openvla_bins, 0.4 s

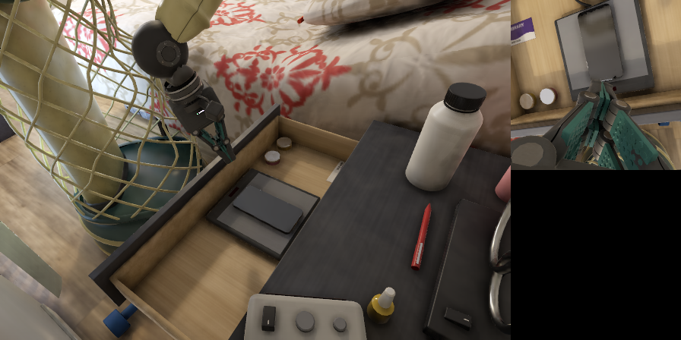R -64 -40 634, 38 66 65, -84 54 -6, 0. Camera 562, -6 -71 -70

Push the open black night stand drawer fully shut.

75 118 165 160 163 149 0
